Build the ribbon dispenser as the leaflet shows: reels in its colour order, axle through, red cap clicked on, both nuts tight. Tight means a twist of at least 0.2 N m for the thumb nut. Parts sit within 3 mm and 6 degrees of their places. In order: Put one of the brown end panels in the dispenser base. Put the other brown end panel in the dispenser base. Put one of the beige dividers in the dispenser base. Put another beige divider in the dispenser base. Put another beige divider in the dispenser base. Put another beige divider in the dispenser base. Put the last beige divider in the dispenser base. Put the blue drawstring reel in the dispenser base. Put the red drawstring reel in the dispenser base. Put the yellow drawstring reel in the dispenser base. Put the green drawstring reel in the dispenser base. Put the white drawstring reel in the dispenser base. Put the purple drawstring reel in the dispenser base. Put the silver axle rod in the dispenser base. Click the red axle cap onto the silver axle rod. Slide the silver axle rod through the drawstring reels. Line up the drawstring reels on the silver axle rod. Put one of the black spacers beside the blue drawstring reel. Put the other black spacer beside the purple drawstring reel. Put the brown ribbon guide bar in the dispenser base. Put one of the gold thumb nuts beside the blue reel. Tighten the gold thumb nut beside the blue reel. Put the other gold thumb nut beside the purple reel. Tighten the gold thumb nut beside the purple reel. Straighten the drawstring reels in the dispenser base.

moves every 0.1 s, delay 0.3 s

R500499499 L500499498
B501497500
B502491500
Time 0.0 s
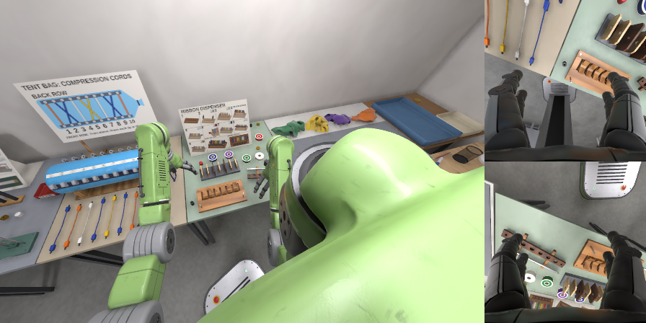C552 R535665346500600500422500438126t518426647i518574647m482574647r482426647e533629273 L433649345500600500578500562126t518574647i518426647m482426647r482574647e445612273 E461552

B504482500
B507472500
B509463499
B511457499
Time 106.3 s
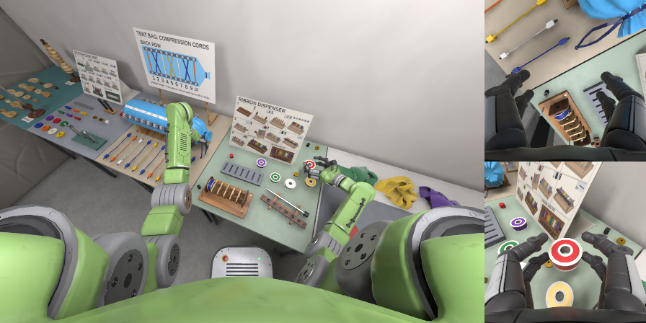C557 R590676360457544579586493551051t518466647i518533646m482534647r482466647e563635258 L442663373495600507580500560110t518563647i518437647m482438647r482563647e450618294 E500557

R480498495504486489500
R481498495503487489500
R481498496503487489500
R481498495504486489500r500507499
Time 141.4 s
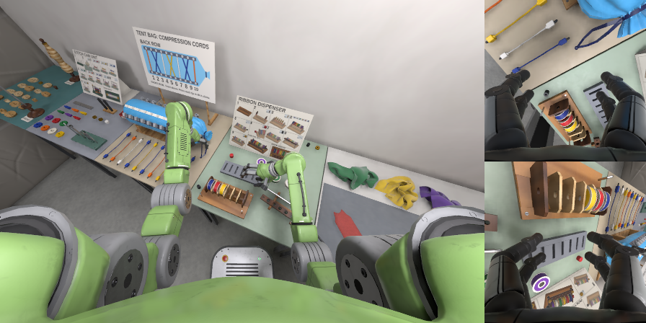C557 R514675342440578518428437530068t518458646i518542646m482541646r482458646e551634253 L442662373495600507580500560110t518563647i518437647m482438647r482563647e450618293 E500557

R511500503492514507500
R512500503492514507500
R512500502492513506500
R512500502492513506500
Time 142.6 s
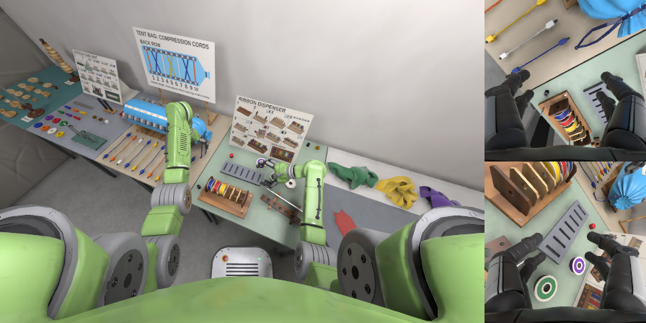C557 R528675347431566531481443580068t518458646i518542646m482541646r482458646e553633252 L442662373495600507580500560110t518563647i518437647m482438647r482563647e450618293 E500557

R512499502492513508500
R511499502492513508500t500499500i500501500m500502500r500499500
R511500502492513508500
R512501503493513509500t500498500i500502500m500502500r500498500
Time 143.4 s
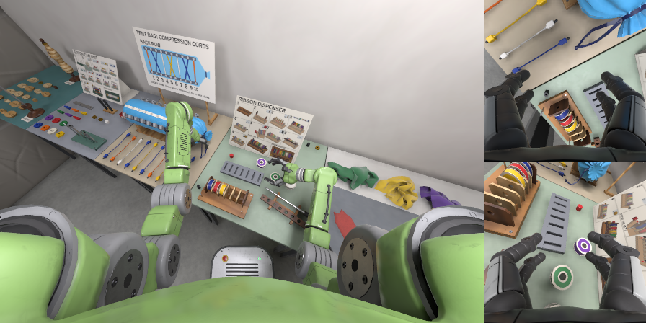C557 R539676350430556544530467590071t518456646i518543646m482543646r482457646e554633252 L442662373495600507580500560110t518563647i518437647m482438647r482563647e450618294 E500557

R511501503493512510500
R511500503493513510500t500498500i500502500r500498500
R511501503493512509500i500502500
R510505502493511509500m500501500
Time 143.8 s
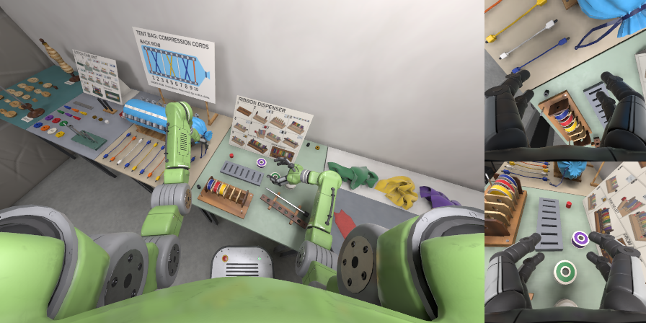C557 R544676352430550551549482585074t518455646i518545646m482545646r482455646e554633251 L442662373495600507580500560110t518563647i518437647m482438647r482563647e450618294 E500557

R507514501495508507500r500499500
R505523500497506504500
R503528499
R501529498t500501500i500499500m500498500r500502500
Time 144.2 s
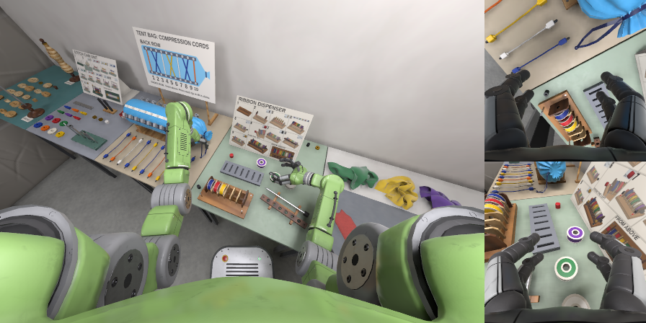C557 R548679354432547557564498577077t518453646i518546646m482546646r482454646e554634252 L442662373495600507580500560110t518563647i518437647m482438647r482563647e450618294 E500557

R499526499500501500500m500499500r500501500
R499521500
R499514499
R500508499
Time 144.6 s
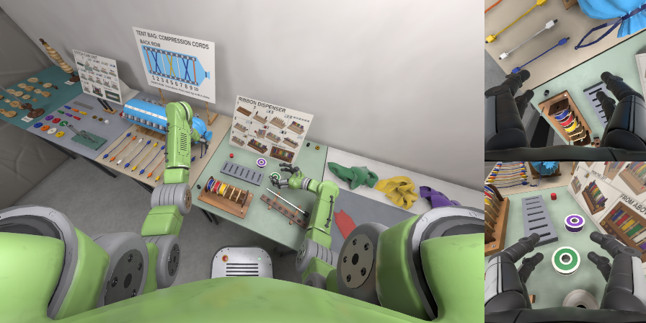C557 R549691354433546558566500575076t518454646i518546646m482545646r482454646e555636253 L442662373495600507580500560110t518563647i518437647m482438647r482563647e450618293 E500557

hold
hold
R500499499
hold
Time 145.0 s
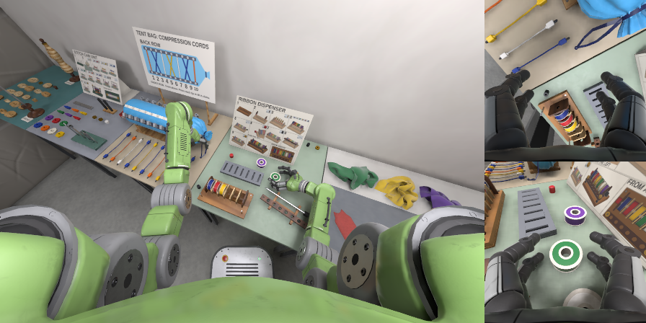C557 R549696354433546558566500575076t518454646i518546646m482545646r482454646e556637254 L442662373495600507580500560110t518563647i518437647m482438647r482563647e450618293 E500557

Rt500502500i500498500m500498500r500502500
R500501500t500504500i500494500m500493500r500506500
R501502500t500502500i500498500m500497500r500502500
R501502500t500503500i500495500m500495500r500505500
R500502500t500501500i500500501m500501500r500500501
Ri500500501r500500501
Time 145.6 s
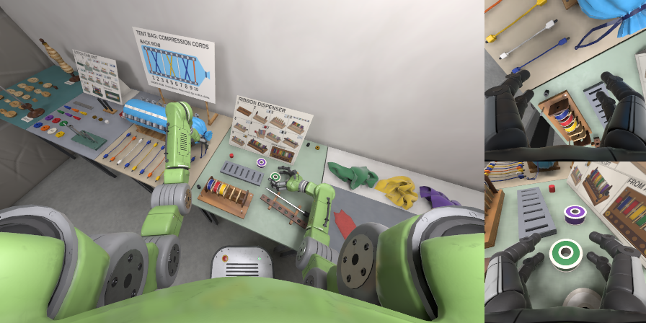C557 R549696354434547558566500575070t518457646i518543646m482542646r482457646e556637255 L442662373495600507580500560110t518563647i518437647m482438647r482563647e450618294 E500557

Ri500501500r500499500
Rt500503500i500497499m500497500r500503499
Rt500504500i500495499m500494500r500505499
Rt500514498i500481497m500480497r500519497
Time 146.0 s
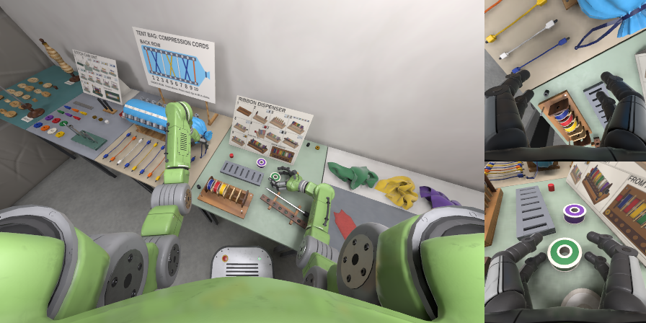C557 R549697354434546559566500575068t518458646i518542647m482542646r482458647e556637255 L442662373495600507580500560110t518563647i518437647m482438647r482563647e450618293 E500557

Rt500502500i500497500m500497500r500503500
Rt500510499i500486498m500487498r500514498
Rt500499501i500503501m500499501r500501501
Rr500502501
Rm500499501
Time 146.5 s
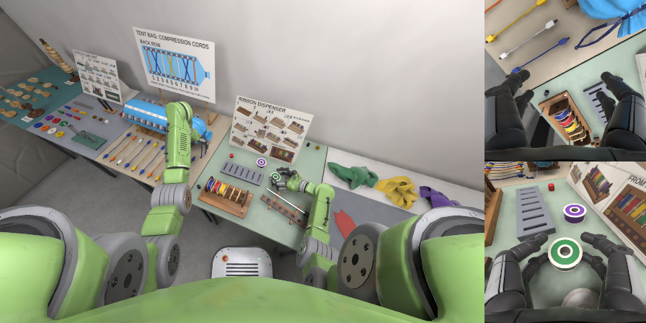C557 R549697354434547559566500575049t518466646i518531646m482535646r482465646e556637255 L442662373495600507580500560110t518563647i518437647m482438647r482563647e450618293 E500557

Ri500503501r500503500
R500500499m500498500
Rm500497500
R500499499r500504499
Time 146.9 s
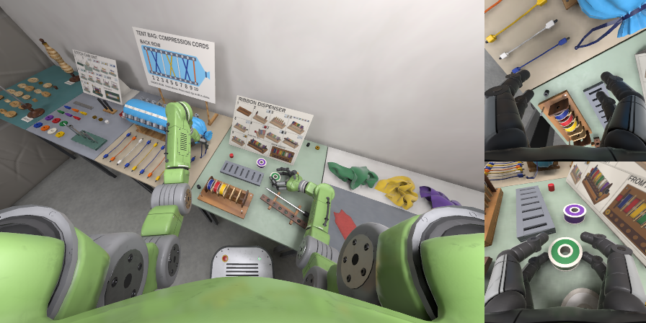C557 R549697354434547559566500575051t518467647i518533647m482535647r482465647e556637255 L442662373495600507580500560110t518563647i518437647m482438647r482563647e450618294 E500557

R500497499
R500493499m500496500
R500488500
R500482500m500495499r500504500
R499474499
R499466499
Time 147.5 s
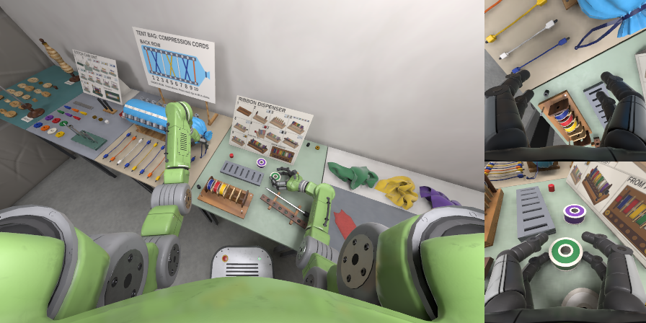C557 R549696354434547559566500575051t518467647i518533647m482535647r482466647e556637255 L442662373495600507580500560110t518563647i518437647m482438647r482563647e450618293 E500557

R499463498501498499500m500495499r500505499
R498465497502497498500
R495475496504494496500
R492486496506490493500r500505499
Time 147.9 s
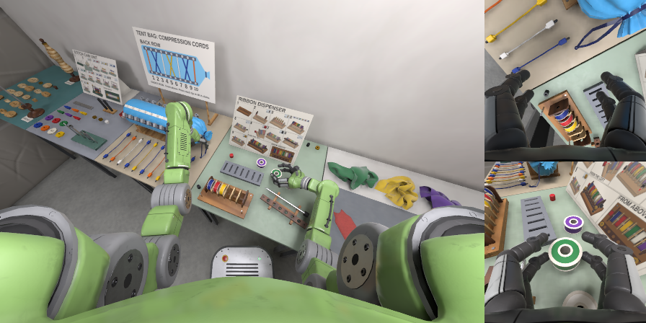C557 R549683354434547559566500575051t518467647i518533647m482534647r482465647e554634251 L442662373495600507580500560110t518563647i518437647m482438647r482563647e450618293 E500557

R491494496507488491500
R490498496508488491500m500494499r500506499
R489498495508488490500
R489498495508488490500
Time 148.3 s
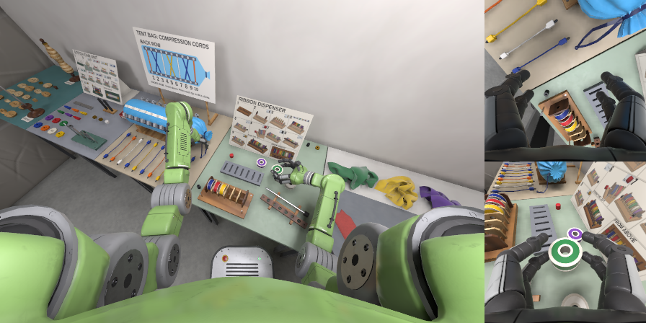C557 R547674353432549555559491580051t518467647i518533647m482534647r482465647e554633251 L442662373495600507580500560110t518563647i518437647m482438647r482563647e450618294 E500557

R489498495508487490500
R490499495508487490500m500494498
R490499495508488490500r500507499
R490498495508488491500
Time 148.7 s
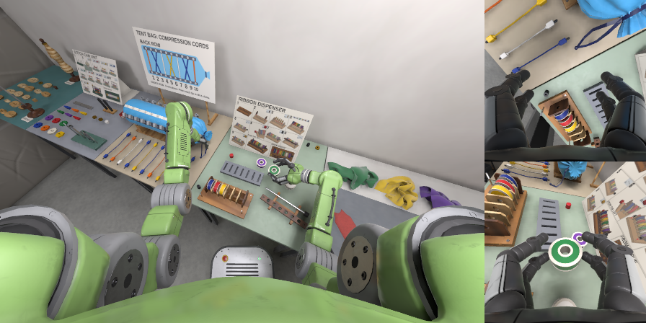C557 R542674351431553549542474587051t518467647i518533647m482534647r482466647e553633250 L442662373495600507580500560110t518563647i518437647m482438647r482563647e450618293 E500557

R490498494508487491500m500493499
R490498494509487491500
R489498495509487491500
R489498495508487492500
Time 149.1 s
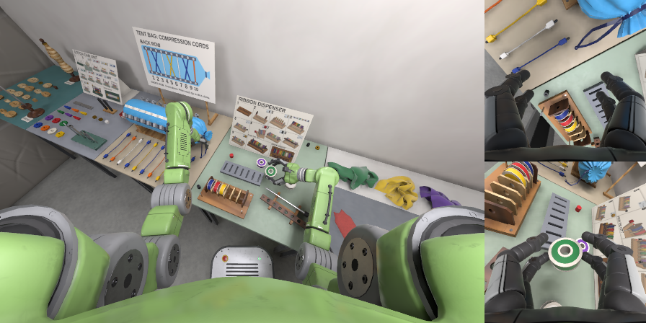C557 R537674349430558542517457589051t518467647i518533647m482534646r482466647e553633251 L442662373495600507580500560110t518563647i518437647m482438647r482563647e450618294 E500557

R489498495508487492500r500508499
R489498494509487492500
R490498494509487492500
R490498494508487492500m500492500
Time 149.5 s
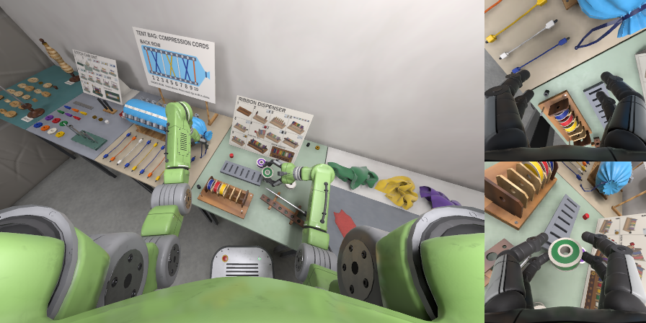C557 R533673347431563536493445583051t518467647i518533647m482534646r482466647e553633251 L442662373495600507580500560110t518563647i518437647m482438647r482563647e450618294 E500557

R490498495508487491500
R490498495509487492500r500508499
R489498495509486492500
R489499494508486493500
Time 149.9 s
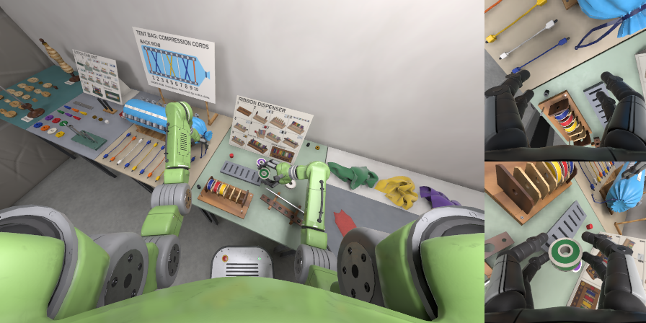C557 R528673345432567531471437572051t518467647i518533647m482534647r482466647e552633250 L442662373495600507580500560110t518563647i518437647m482438647r482563647e450618294 E500557

R489498494508486493500
R490498494509486493500m500491499r500509499
R490499495509486493500
R490499495509486493500m500491498
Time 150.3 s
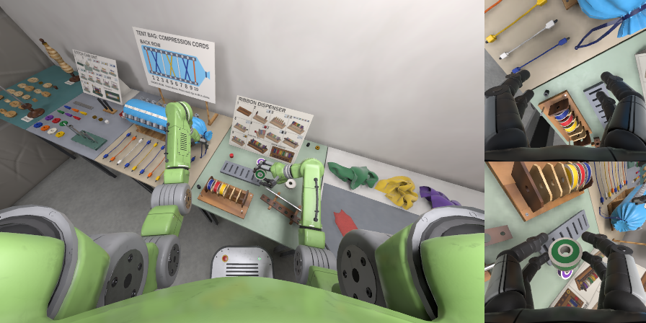C557 R524673343435571526450434556051t518467647i518533647m482534647r482466647e552633250 L442662373495600507580500560110t518563647i518437647m482438647r482563647e450618294 E500557

R490499495508487493500
R490498495508487494500r500509498
R490498495509486494500
R489498494509486493500
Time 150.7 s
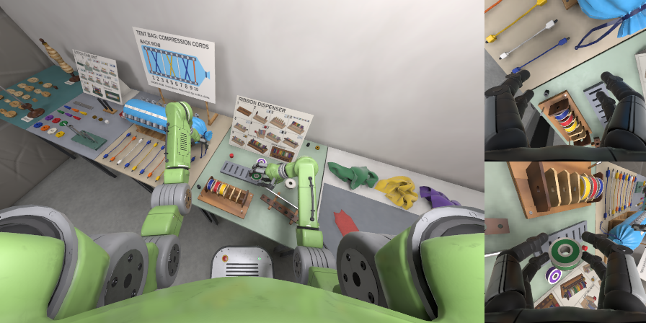C557 R520673341437575523435434537051t518467647i518533647m482534647r482466647e552634250 L442662373495600507580500560110t518563647i518437647m482438647r482563647e450618294 E500557

R489498494508486493500r500510498
R490498494508486494500
R489498495508485494500
R488498495508485494500
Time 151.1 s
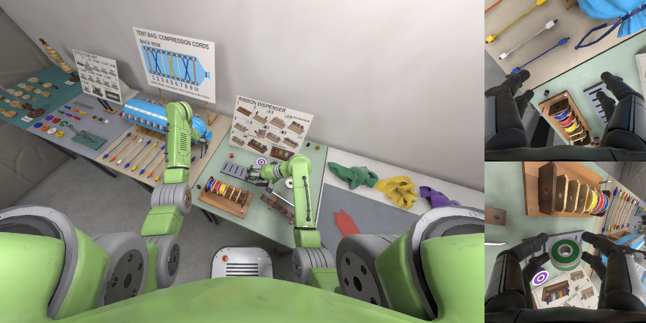C557 R515672339442579520422439511051t518467647i518533647m482534647r482466647e551634250 L442662373495600507580500560110t518563647i518437647m482438647r482563647e450618293 E500557

R489499495508486494500
R489499494508486495500
R489499494509486495500
R489498494509485494500m500490498
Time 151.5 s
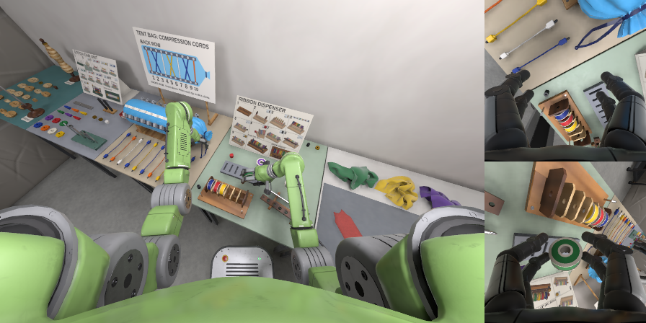C557 R510672337445581517417446489051t518467647i518533647m482534647r482466646e551634251 L442662373495600507580500560110t518563647i518437647m482438647r482563647e450618294 E500557

R489498494508485494500
R490498494508486494500
R490498493508486494500
R490498493508485495500r500510499
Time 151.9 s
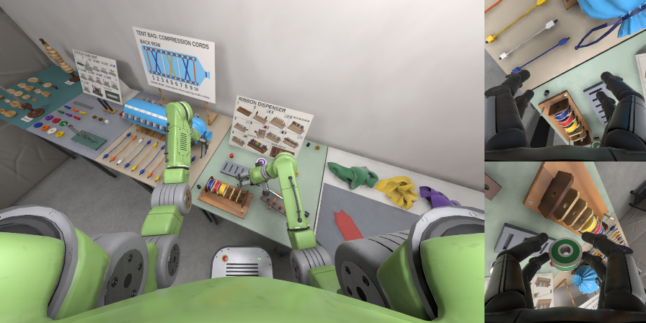C557 R505671335449584516418457462051t518467647i518533647m482534647r482466646e550635250 L442662373495600507580500560110t518563647i518437647m482438647r482563647e450618294 E500557

R490499494508485495500
R489499494508485495500
R489499494508485495500r500511498
R489498494508485495500
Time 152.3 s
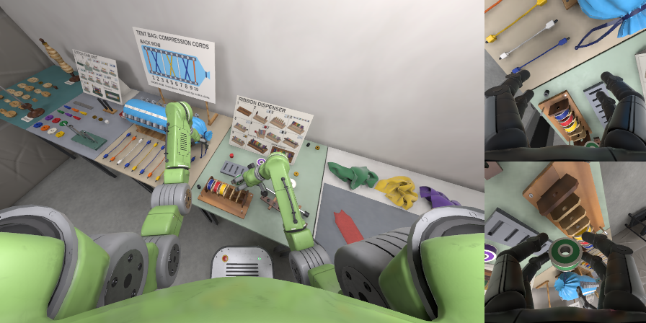C557 R501671332453587515426470440051t518467647i518533647m482534647r482466647e550635250 L442662373495600507580500560110t518563647i518437647m482438647r482563647e450618294 E500557

R490498494508486494500
R490499493508485494500
R490500493508485495500
R491500494507487496500m500490497r500511498
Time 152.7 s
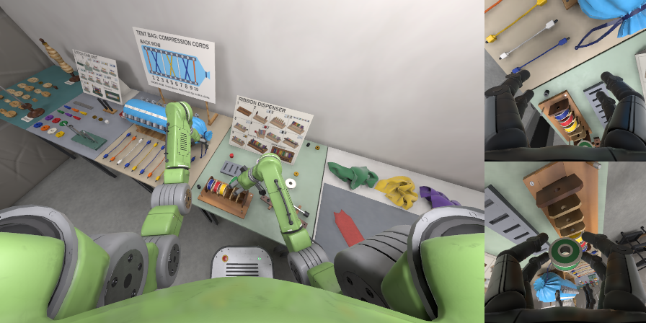C557 R497671331456588516438482424051t518467647i518533647m482534647r482466647e550636251 L442662373495600507580500560110t518563647i518437647m482438647r482563647e450618294 E500557

R492504496505490497500
R494509497504493497500
R497510497502496499500
R500508498m500489498
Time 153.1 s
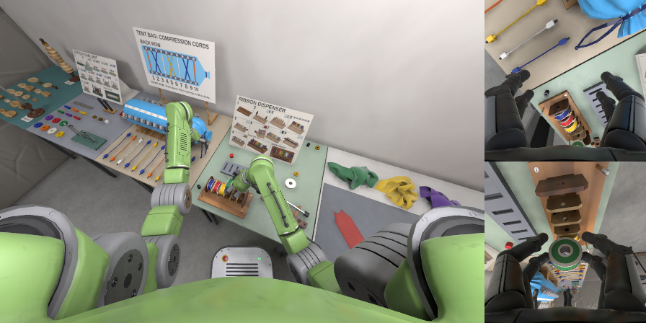C557 R492671328460590517456497410051t518467647i518533647m482534646r482466647e549636251 L442662373495600507580500560110t518563647i518437647m482438647r482563647e450618294 E500557

R501505499m500489499
hold
R500499499
Rr500512498
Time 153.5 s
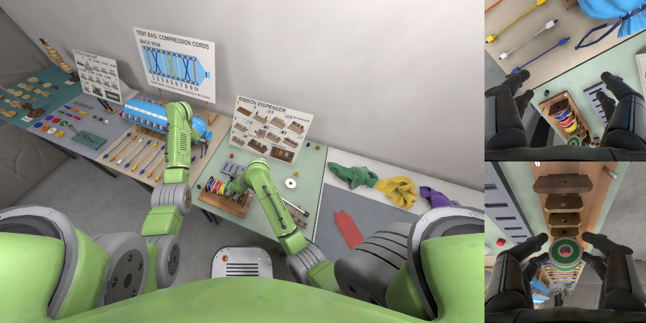C557 R491675328461590517461500408051t518467647i518533647m482534646r482466647e549637250 L442662373495600507580500560110t518563647i518437647m482438647r482563647e450618294 E500557

R500500499
R501504500
R502509500
R502513500
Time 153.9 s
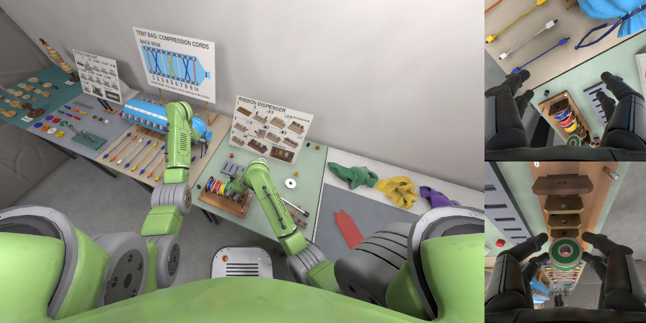C557 R491675328461590517461500408051t518467647i518533647m482534646r482466647e549637250 L442662373495600507580500560110t518563647i518437647m482438647r482563647e450618294 E500557

R501516499m500488498
R500516499
R501515499
R501513499
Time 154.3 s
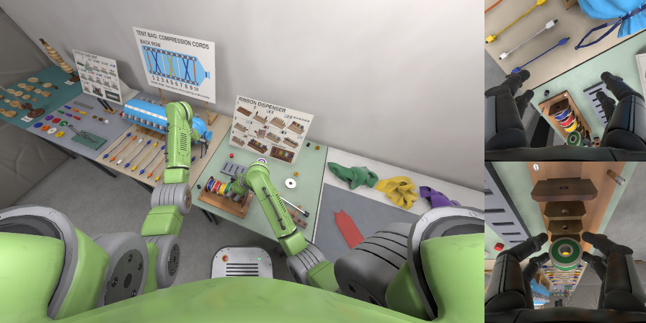C557 R491681328461590517461500408051t518467647i518533647m482534646r482466647e550638249 L442662373495600507580500560110t518563647i518437647m482438647r482563647e450618294 E500557

R500512498r500512497
R500509498
R500507499
R501505499
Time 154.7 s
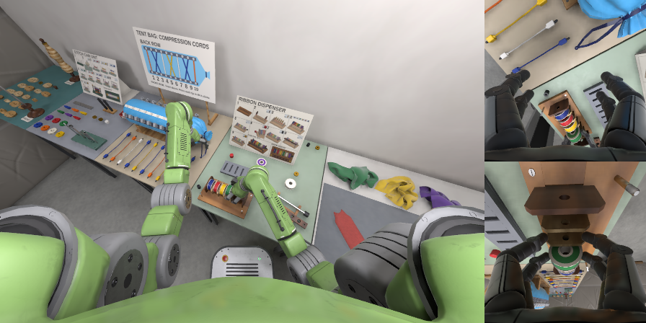C557 R491687328461590517461500408051t518467647i518533647m482534646r482466647e550639249 L442662373495600507580500560110t518563647i518437647m482438647r482563647e450618294 E500557

R501503499m500487498
hold
R500500499r500511498
hold
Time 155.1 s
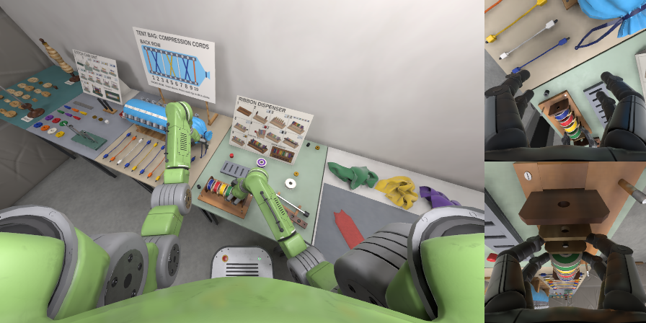C557 R491690328461590517461500408051t518467647i518533647m482534647r482467646e550639248 L442662373495600507580500560110t518563647i518437647m482438647r482563647e450618294 E500557

hold
R500500500
hold
R500501500
R500501499m500486498
hold
R500500499
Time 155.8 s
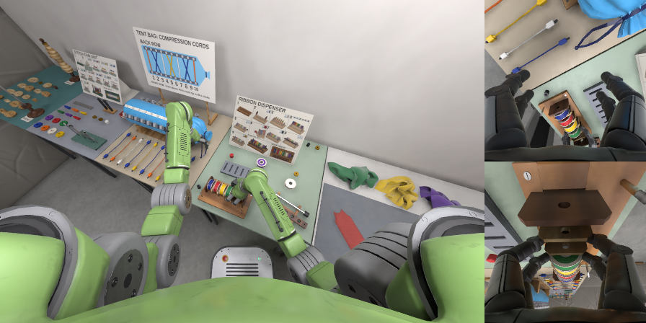C557 R491690328461590517461500408051t518467647i518533647m482534647r482467646e550640248 L442662373495600507580500560110t518563647i518437647m482438647r482563647e450618294 E500557

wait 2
Rt500497500i500503500m500489498r500509499
Rt500491500i500509500m500496499r500502500
Rt500492500m500498499r500501500
Ri500506500m500499499r500499500
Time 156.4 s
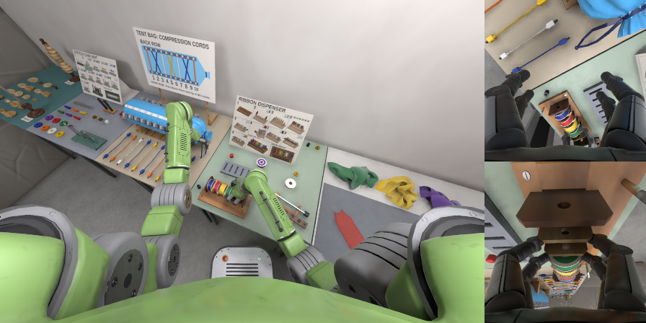C557 R491691328461590517461500408051t518467647i518533647m482534647r482466646e550640248 L442662373495600507580500560110t518563647i518437647m482438647r482563647e450618294 E500557

Rm500500499r500498500
Rm500501500r500497500
Rm500503500r500497500
Rm500504500r500496500
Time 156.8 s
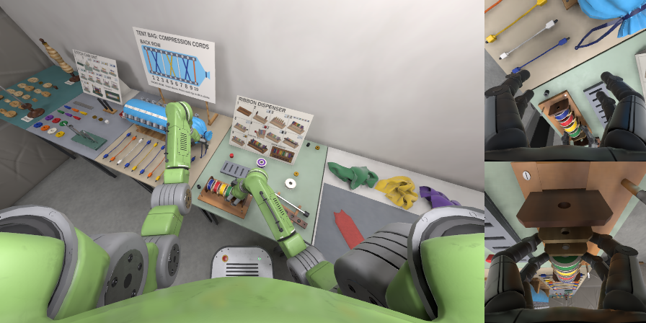C557 R491691328461590517461500408067t518458646i518542647m482535646r482464647e550640248 L442662373495600507580500560110t518563647i518437647m482438647r482563647e450618294 E500557

Rm500505500r500496500
Rm500505500
Rr500498500
hold
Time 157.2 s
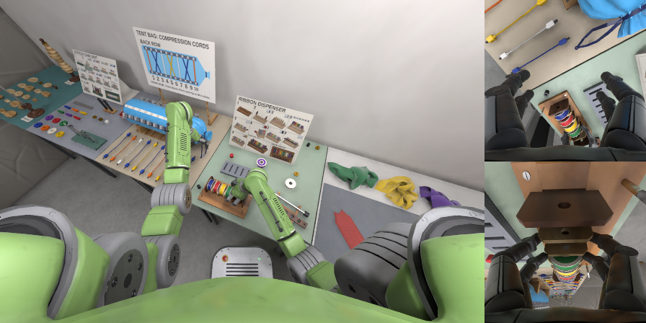C557 R491691328461590517461500408067t518458647i518542647m482538646r482460647e550640248 L442662373495600507580500560110t518563647i518437647m482438647r482563647e450618294 E500557

Rr500499500
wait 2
R500495499
R501490499
R501485499
